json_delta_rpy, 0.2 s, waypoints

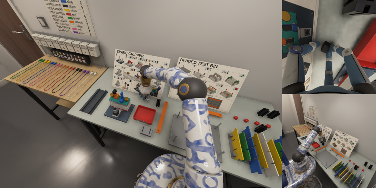R 538 328 820, 1 -1 -100, -96 28 -1, 19, tips 0 -36 147, 7 4 147, -8 4 147. Base. Camera 14 178 1478, 63 22 -75, 33 -94 0

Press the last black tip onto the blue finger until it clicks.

{"arm": {"rotation": {"roll": 0.1, "pitch": 0.0, "yaw": 0.1}, "grip": 0.07, "thumb": {"thumb_x": 0.0, "thumb_y": 13.0, "thumb_z": 0.0}, "index": {"index_x": -0.3, "index_y": 0.2, "index_z": -0.3}, "middle": {"middle_x": 0.6, "middle_y": -0.2, "middle_z": -0.2}}, "base": {"forward": 0.0, "left": 0.4, "turn_left": 0.0}}
